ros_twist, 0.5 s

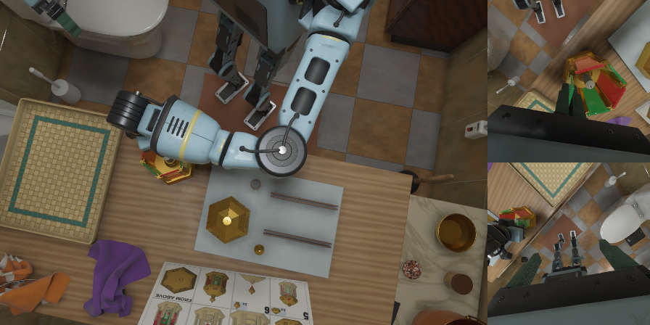R 414 -123 429, 0 0 -100, 0 -100 0, 110. L 458 100 160, 0 1 -100, 46 89 1, 3. Base. Camera 431 386 1028, -9 -8 -99, -68 73 0

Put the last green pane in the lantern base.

right_twist: {linear: {x: 0.000, y: 0.000, z: 0.000}, angular: {x: 0.00, y: 0.00, z: 0.00}}
right_gripper: {position: 0.110}
left_twist: {linear: {x: 0.000, y: 0.001, z: -0.079}, angular: {x: 0.00, y: 0.00, z: 0.00}}
left_gripper: {position: 0.022}
cmd_vel: {linear: {x: 0.000, y: 0.000}, angular: {z: 0.000}}
